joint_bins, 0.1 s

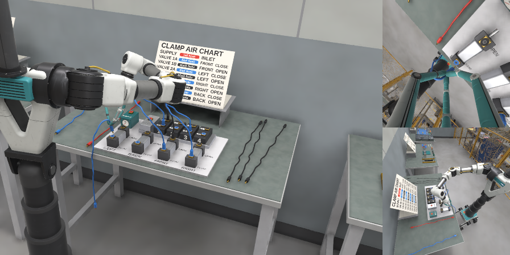R joints 71 33 -78 72 -80 98 -58, 486 -86 979, -43 22 -87, 4 -96 -27, 0, tips 0 -6 200, 2 4 198, -7 4 201. Torso joints 459. Base. Camera -934 -678 1803, 86 14 -48, 18 -98 5

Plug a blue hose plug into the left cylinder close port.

128 128 128 128 128 128 128 49 128 129 128 127 128 128 129 128 128 128 128 128 128
